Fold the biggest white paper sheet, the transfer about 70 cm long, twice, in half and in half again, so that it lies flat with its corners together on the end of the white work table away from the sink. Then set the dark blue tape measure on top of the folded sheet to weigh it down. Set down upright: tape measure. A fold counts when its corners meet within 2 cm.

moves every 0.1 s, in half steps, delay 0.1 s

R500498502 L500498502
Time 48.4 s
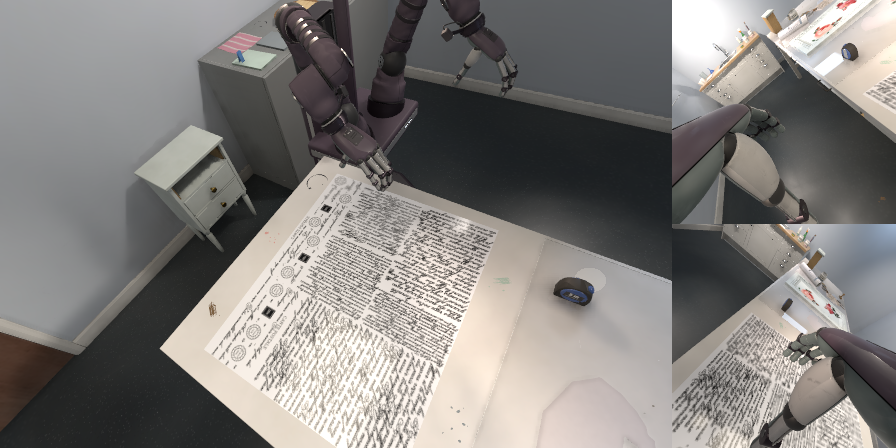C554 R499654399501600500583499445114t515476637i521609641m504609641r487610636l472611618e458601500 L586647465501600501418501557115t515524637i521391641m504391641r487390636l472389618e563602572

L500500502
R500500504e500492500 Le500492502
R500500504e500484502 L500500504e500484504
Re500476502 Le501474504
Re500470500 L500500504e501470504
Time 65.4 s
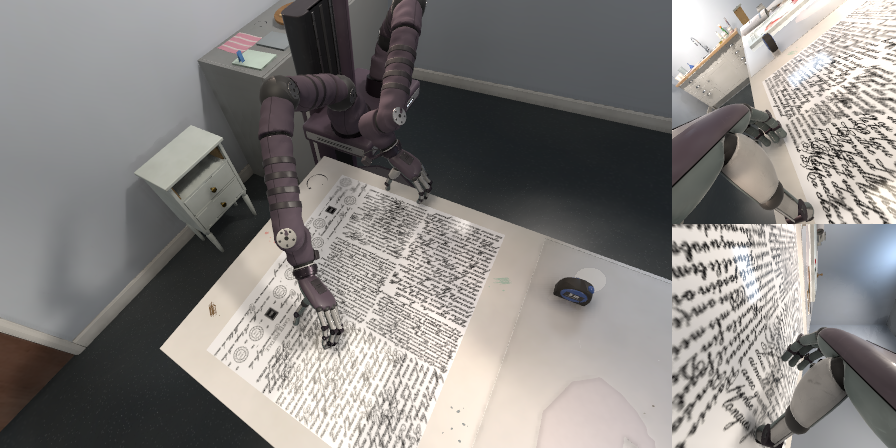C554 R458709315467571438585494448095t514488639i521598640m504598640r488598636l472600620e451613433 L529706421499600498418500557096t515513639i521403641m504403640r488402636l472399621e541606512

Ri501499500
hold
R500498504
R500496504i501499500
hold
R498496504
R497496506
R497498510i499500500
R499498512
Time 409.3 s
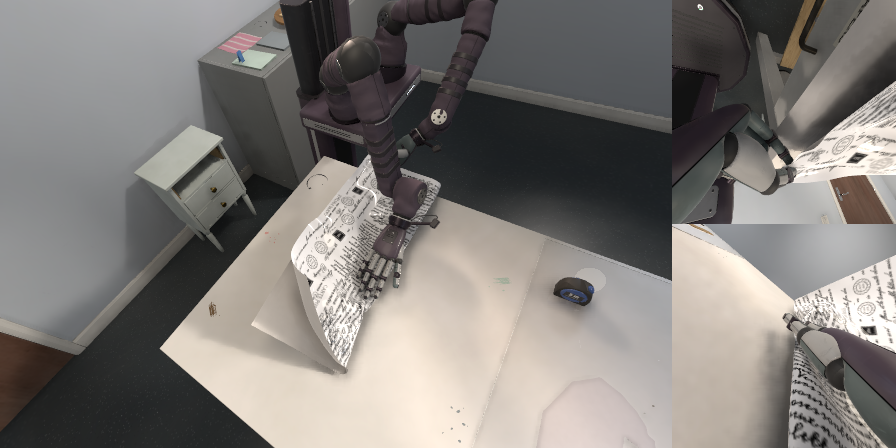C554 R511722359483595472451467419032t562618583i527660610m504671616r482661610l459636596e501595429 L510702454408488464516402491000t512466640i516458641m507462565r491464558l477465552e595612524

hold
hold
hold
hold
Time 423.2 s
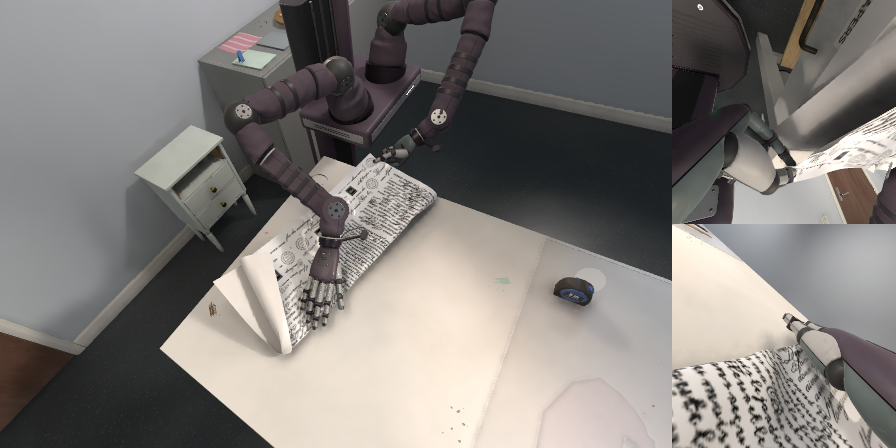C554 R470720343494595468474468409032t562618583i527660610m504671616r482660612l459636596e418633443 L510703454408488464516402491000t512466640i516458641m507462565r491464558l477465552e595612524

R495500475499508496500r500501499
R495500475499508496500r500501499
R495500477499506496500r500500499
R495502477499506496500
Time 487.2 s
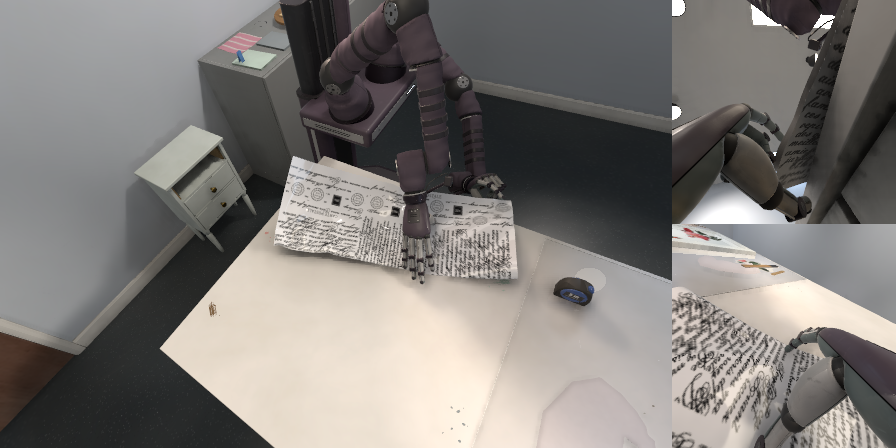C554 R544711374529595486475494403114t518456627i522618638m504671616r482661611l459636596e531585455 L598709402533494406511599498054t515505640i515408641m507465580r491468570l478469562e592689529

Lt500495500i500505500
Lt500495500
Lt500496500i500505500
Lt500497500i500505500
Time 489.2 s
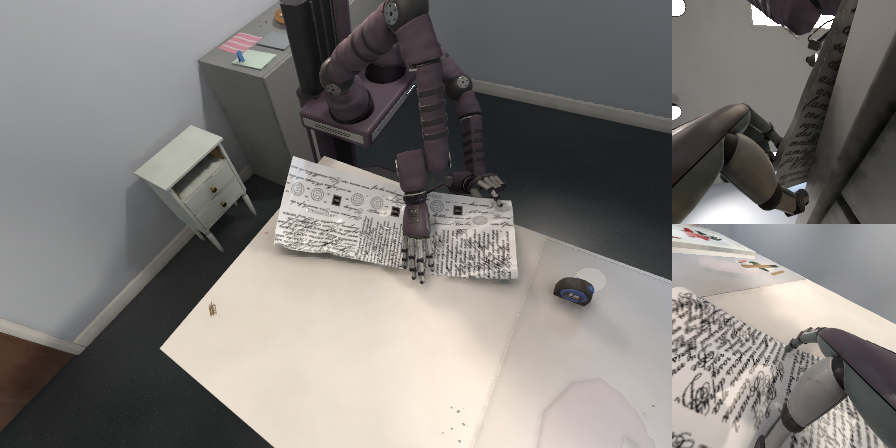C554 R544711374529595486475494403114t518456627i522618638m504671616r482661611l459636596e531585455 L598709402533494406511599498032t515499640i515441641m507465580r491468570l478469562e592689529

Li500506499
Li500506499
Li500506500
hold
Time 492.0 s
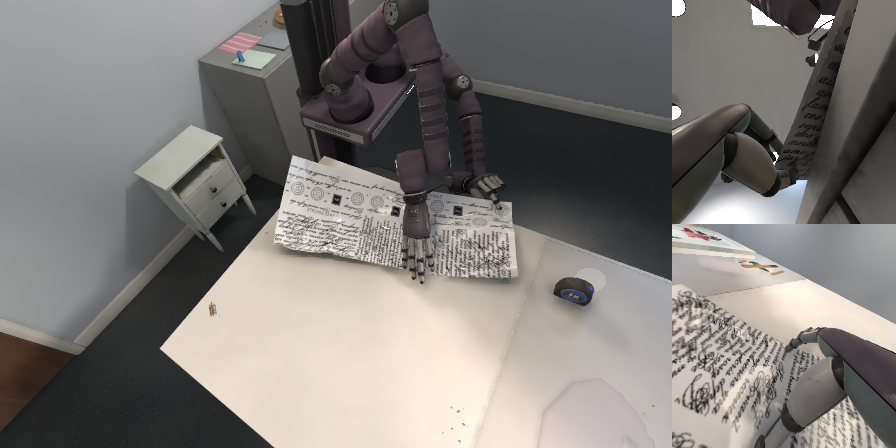C554 R544711374529595486475494403114t519456627i522618638m504671616r482661611l459636596e531585455 L598709402533494406511599498000t515470640i515455642m507464578r491468569l478469561e592689529

Lm500500496r500500496l500499497
Lm500500496r500499496l500499497
Lm500500496l500499497
Lm500500496r500499497l500499497
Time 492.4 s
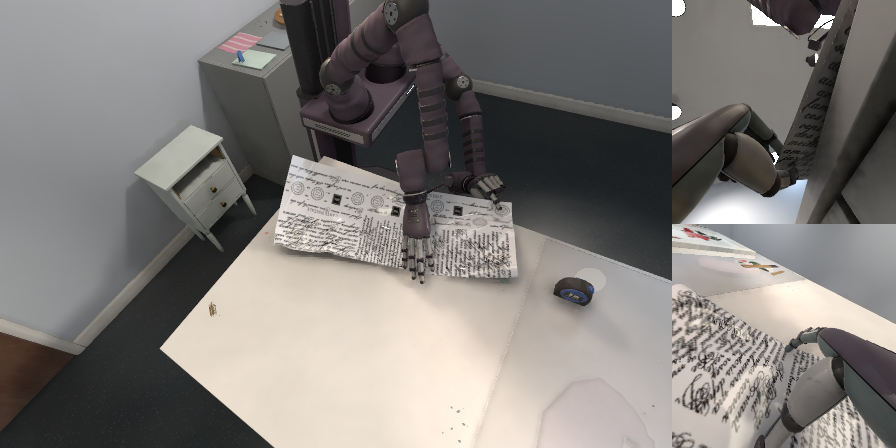C554 R544711374529595486475494404114t519456627i522618638m504671616r482661611l459636596e531585455 L598709402533494406511599498000t515470640i515456642m507464574r491467564l478468558e592689529

Lm500500496r500499497l500499497
R501492504 Lm500500496r500499497l500499497
R503474504 Lm500500496r500499497l500499497
R504458502 Lm500499496r500499497
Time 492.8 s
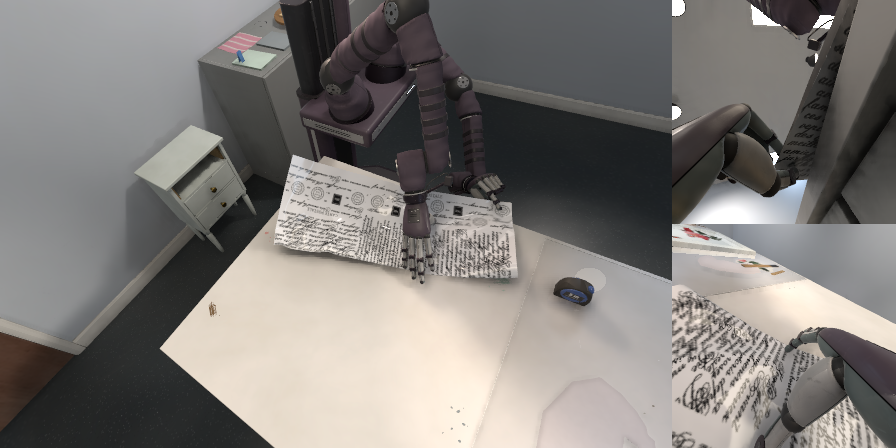C554 R544711374529595486475494403114t518457627i522617639m504671616r482661611l459636596e531584455 L598709402533495406511599498000t515470641i515456642m507464569r491466560l478466554e592689529

R506446503 Lr500499498l500499498
R520448500500498500500 Lr500498499l499498499
R542454499500496500500
R563470496
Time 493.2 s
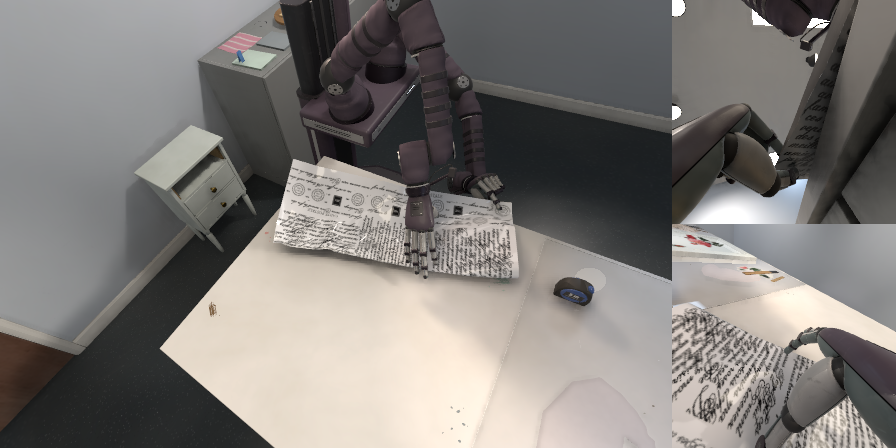C554 R546703374529595487475494403114t518457627i522615639m504671616r482661611l459636596e532581462 L598709402533494406512599498000t515470641i515456642m507463566r491464558l477464552e593689529

R575486495500496500500
R573508495
R563526496
R543538495
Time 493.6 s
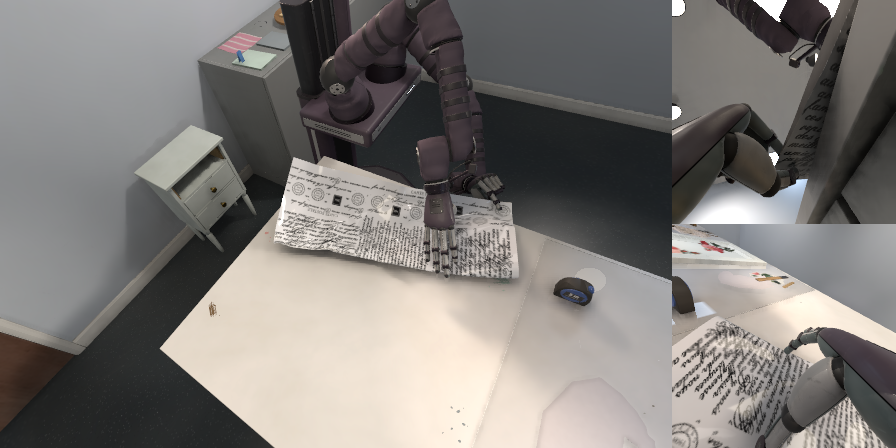C554 R559701373530595488477494403114t518457627i522615639m504671616r482661611l459636596e543586470 L598709402533494406511599498000t515470641i515456642m507463566r491463558l477464552e593689529

R525546493
R507548489
R497546490
R495516493
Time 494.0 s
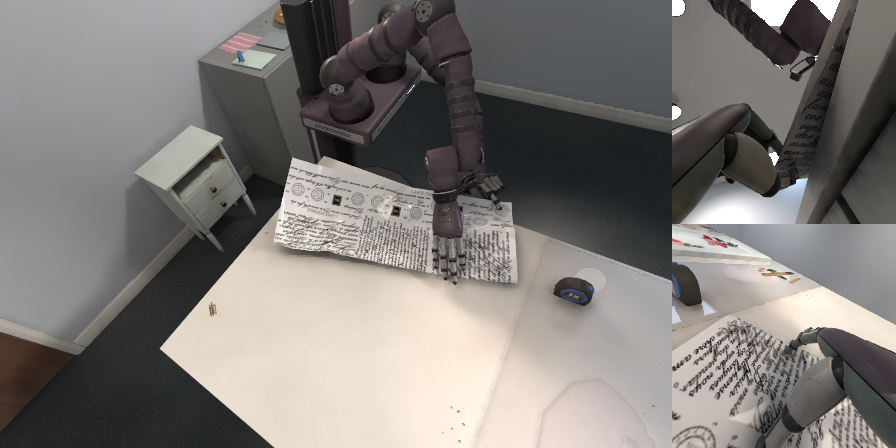C554 R563711370529595488477494403114t518457627i522615639m504671616r482661611l459636596e548595466 L598709402533495406511599498000t515470641i515456642m507463566r491463558l477464552e593689530

R496482498
R498462502
R500450504
R518448504
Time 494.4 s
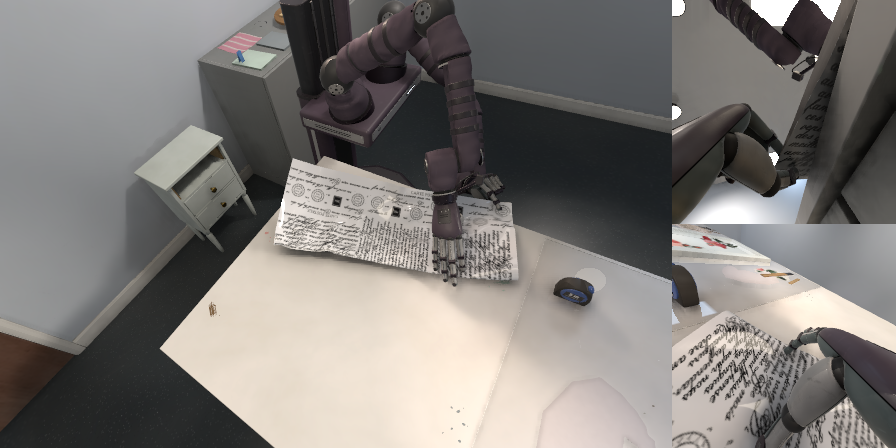C554 R563707370530595487477494403114t518457627i522615639m504671616r482661611l459636596e548594467 L598709402533494406511599498000t515470641i515456642m507463566r491463558l477464552e593689529

R540452501
R561468497
R571486495
R569508494
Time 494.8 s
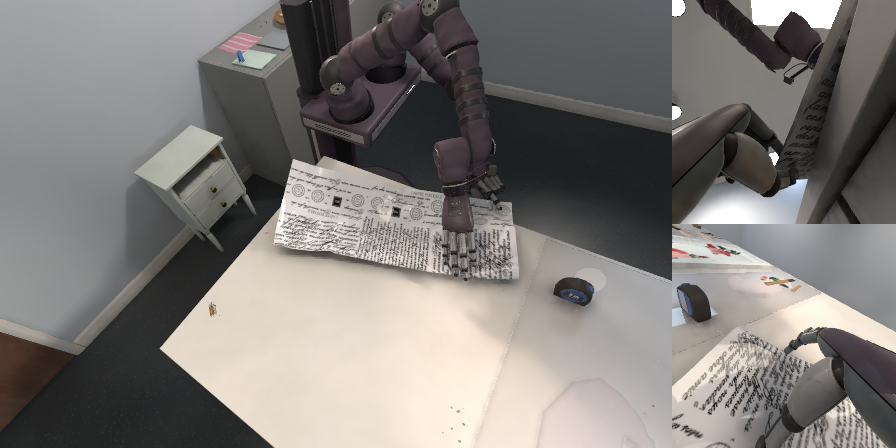C554 R570700369530595488477494403114t518457627i522615639m504671616r482661611l459636596e553596475 L598709402533494406511599498000t515470641i515456642m507463566r491463558l477464552e593689529

R565524494
R545536493
R525544493
R509546491
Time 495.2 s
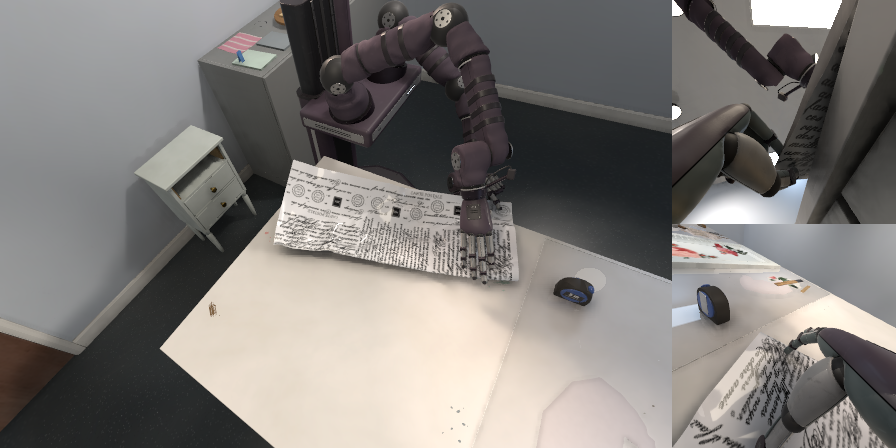C554 R581706368529595488477494403114t518457627i522615639m504671616r482661611l459636596e562609478 L598709402533495406511599498000t515470641i515456642m507463566r491463558l477464552e593689529

R501546490
R499532494
hold
hold
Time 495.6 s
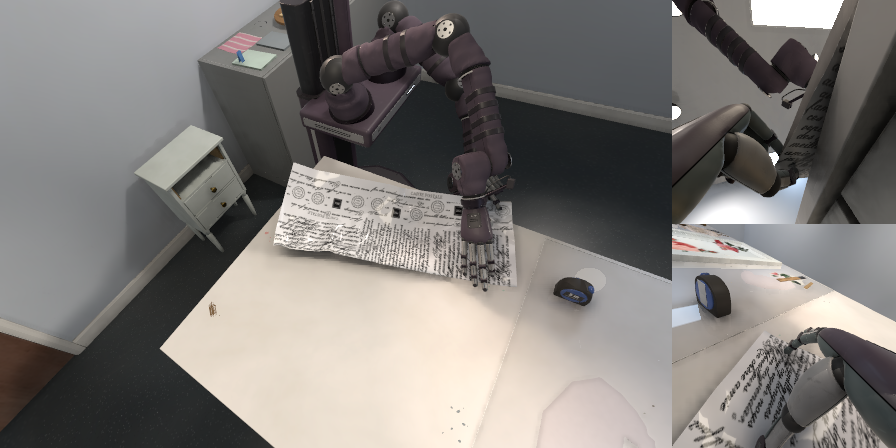C554 R581711366530594486477493403114t518456627i522615639m504671616r482661611l459636596e562612475 L598709402533494406512599498000t515470641i515456642m507463566r491463558l477464552e592689529

R498510502i499501499
Ri498501499
Ri497502499
hold
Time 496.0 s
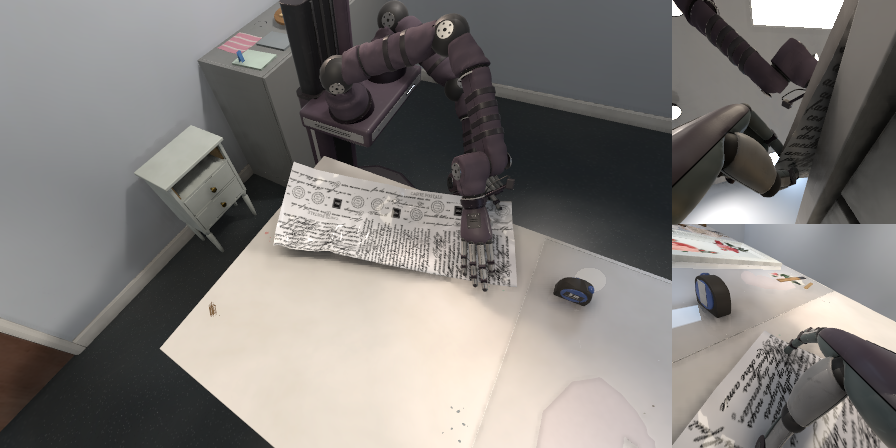C554 R581711366530594487477493403114t518456626i522615638m504671616r482661611l459636596e562612475 L598709402533494406511599498000t515470641i515456642m507463566r491463558l477464552e592689529

Ri497503500
Ri497501501
Ri497500501
Ri498501501
Ri499502500
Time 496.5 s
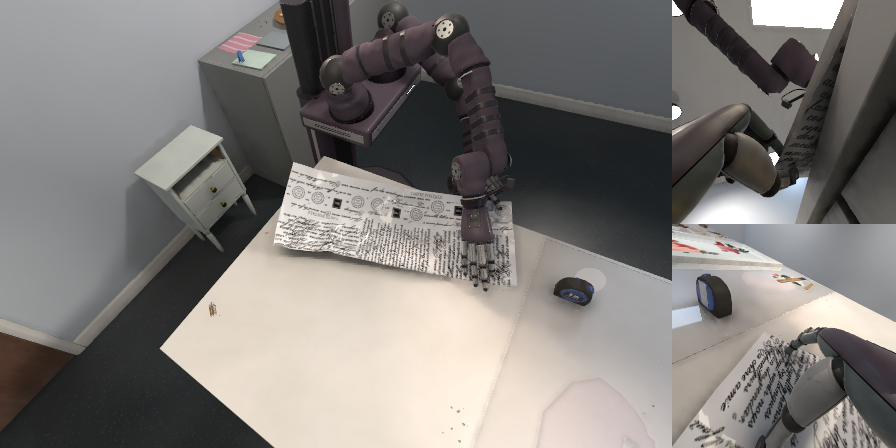C554 R581711366530594486478493403114t517456626i520614640m504671616r482661611l459636596e562612475 L598709402533494406511599498000t515470641i515456642m507463566r491463558l477464552e592689529

Ri500503500
Ri501503498
Ri501503498
R496496503i501502498
R493476505i500501499
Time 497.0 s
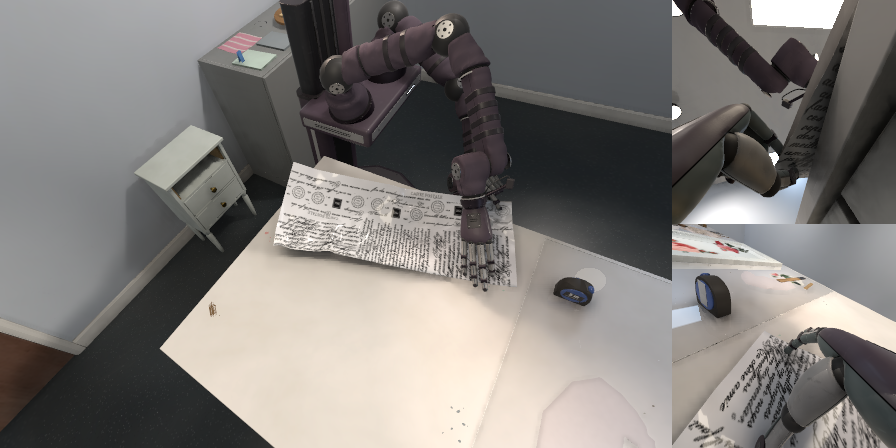C554 R581711366530594487477493403114t518456626i522615639m504671616r482661611l459636596e562612475 L598709402533494406511599498000t515470641i515456642m507463566r491463558l477464552e592689529

R487456506i499501500e496480516
R481442508i499499501 L498496504
R472438511
R460440511
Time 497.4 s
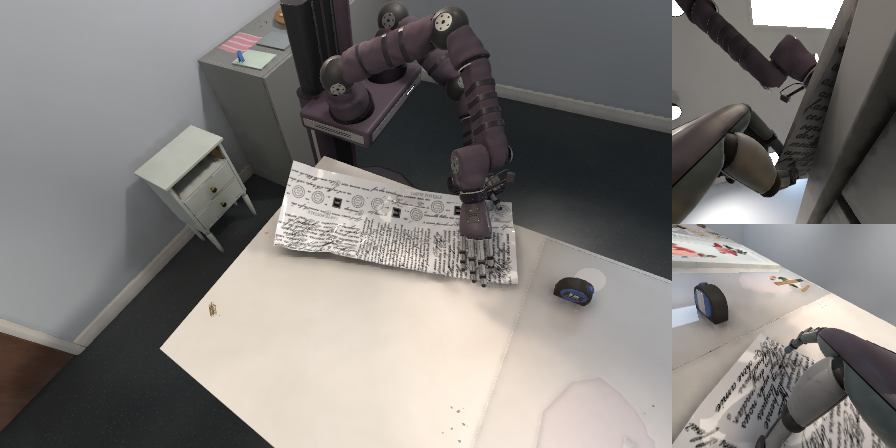C554 R579704367530595487477494403114t518457627i522616639m504671616r482661611l459636596e561609477 L598709402533494406511599498000t515470641i515456642m507463566r491463558l477464552e593689530

R441440517
R425440523
R412444529
R403454532
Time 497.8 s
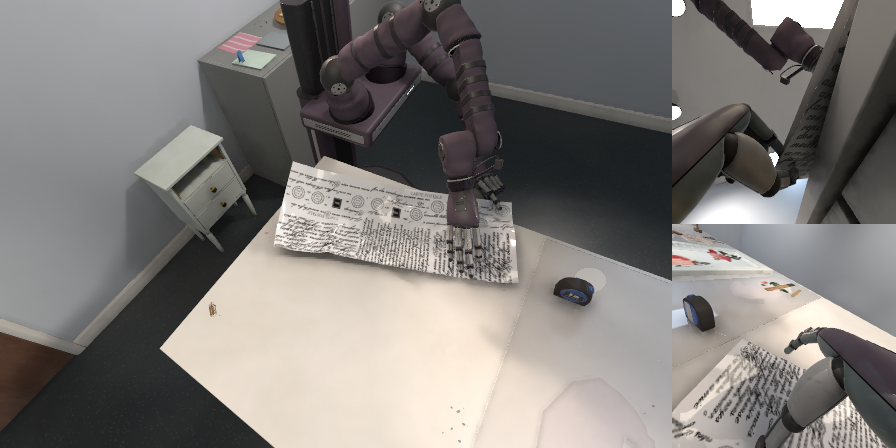C554 R569694370530595487477494403114t518457627i521615639m504671616r482661611l459636596e555596478 L598709402533494406512599498000t515470641i515456642m507463566r491463558l477464552e593689530

R399466532
R400476530
R402484530
R404488530
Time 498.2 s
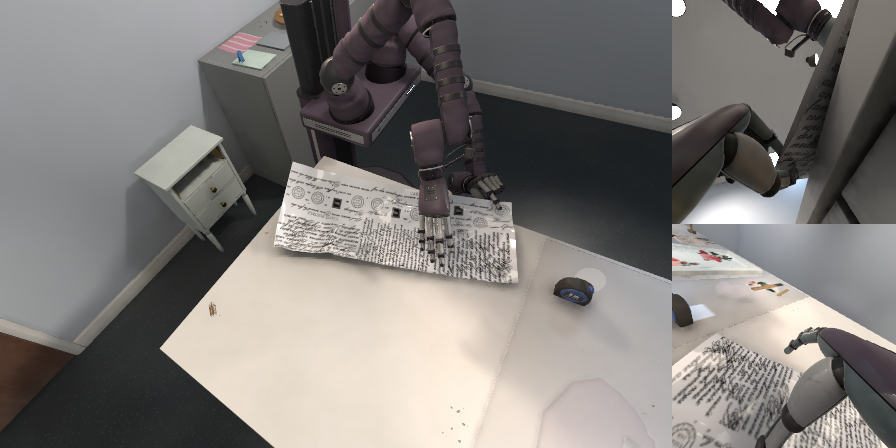C554 R549688375530595487477494403114t518457627i521615639m504671616r482661611l459636596e535577476 L598709402533494406512599498000t515470641i515456642m507463566r491463558l477464552e593689529

R404490530
R406492529
R408492527
R410492525
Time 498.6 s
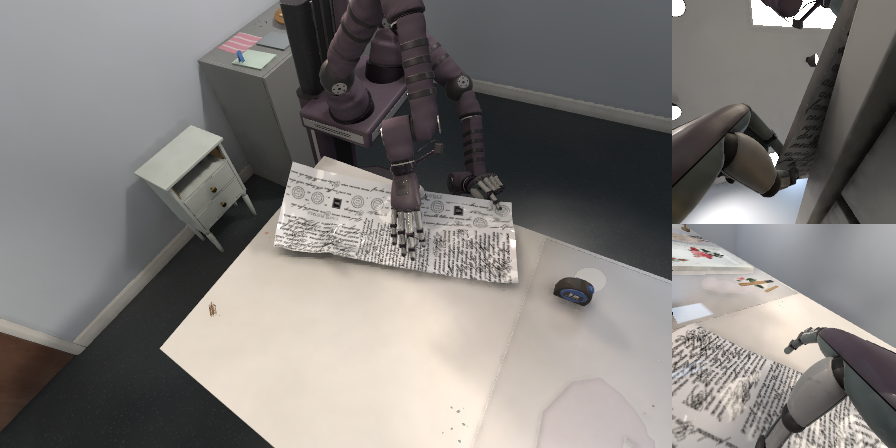C554 R532687380530595487477494403114t518457627i521615639m504671616r482661611l459636596e517568472 L598709402533494406512599498000t515470641i515456642m507463566r491463558l477464552e593689529

R412492525
R418496526
R428498525
R437498522
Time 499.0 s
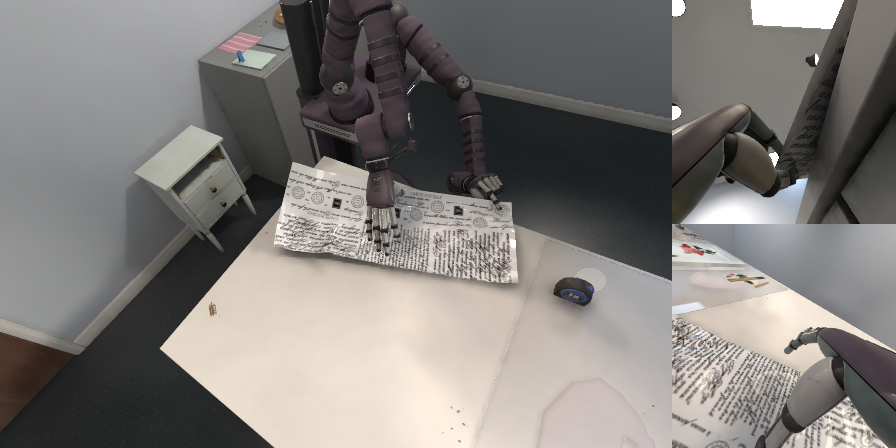C554 R519686384530595487477494403114t518457627i521615639m504671616r482661611l459636596e504564471 L598709402533494406512599498000t515470641i515456642m507463566r491463558l477464552e593689529

R456498517
hold
hold
hold
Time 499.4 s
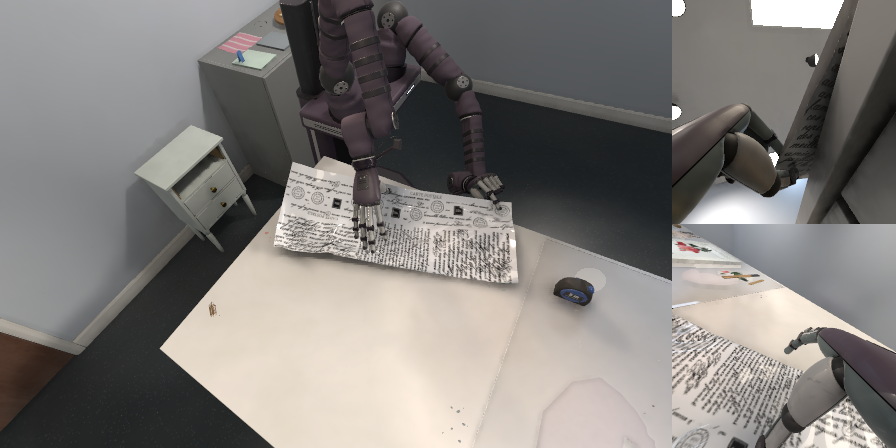C554 R512686386530595487477494403114t518457627i521615639m504671616r482661611l459636596e495562471 L598709402533494406511599498000t515470641i515456642m507463566r491463558l477464552e593689529

hold
hold
hold
hold
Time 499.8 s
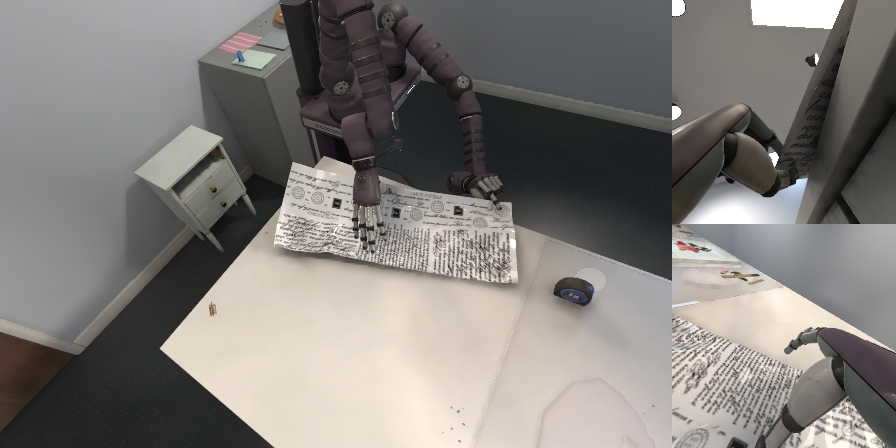C554 R512686386530595488477494403114t518457627i521615639m504671616r482661611l459636596e495562471 L598709402533494406511599498000t515470641i515456642m507463566r491463558l477464552e593689529

hold
hold
hold
hold
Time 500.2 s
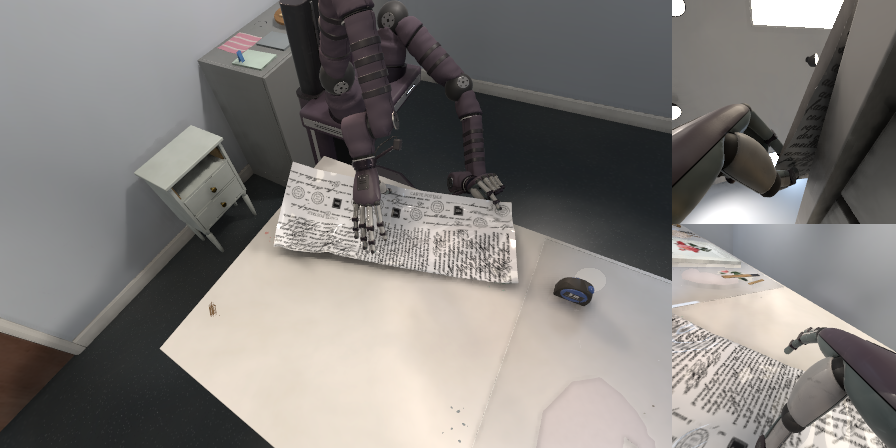C554 R512686386530595488477494403114t518457627i521615639m504671616r482661611l459636596e495562471 L598709402533494406511599498000t515470641i515456642m507463566r491463558l477464552e593689529

hold
R500496502
R502492500496498500500
R505488495494498497500e470498494
R507484493491496495500
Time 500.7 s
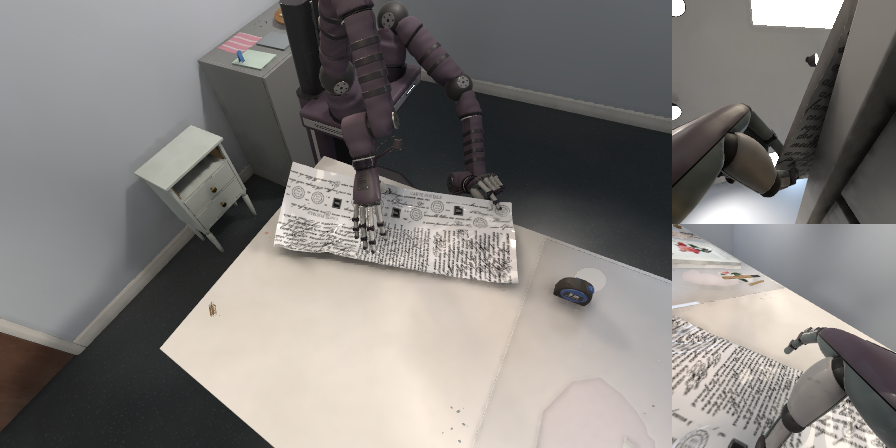C554 R512686385530595487478493403114t518457627i521615639m504671616r482661611l459636596e495562471 L598709402533494406511599498000t515470641i515456642m507463566r491463558l477464552e593689529

R508480487489496495500e441500489
R508478487487496494500e433502490
R506476485487498494500e423506486
R504476484487500492500e411512483
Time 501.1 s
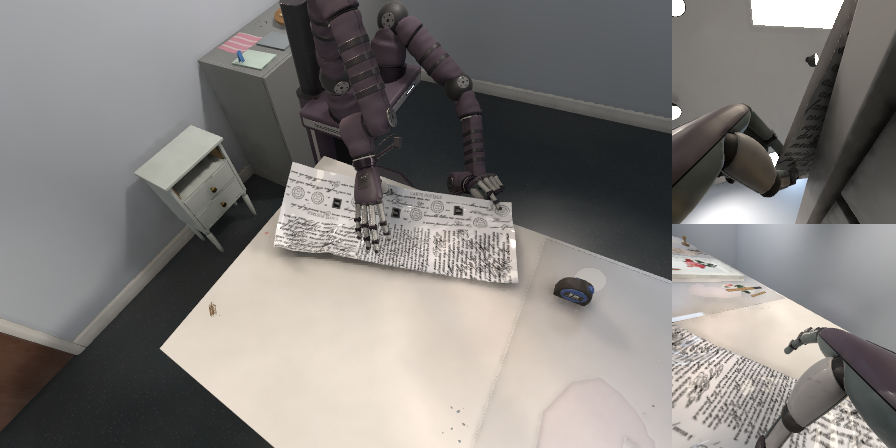C554 R514683382533592481480487403114t518457627i521615639m504671616r482661611l459636596e485562470 L598709402533494406511599498000t515470641i515456642m507463566r491463558l477464552e593689529

R500478484487500494500e404518478
R498484486487502494500e396526475
R496488487488502497500e393536473
R493496491492504497500e391544470
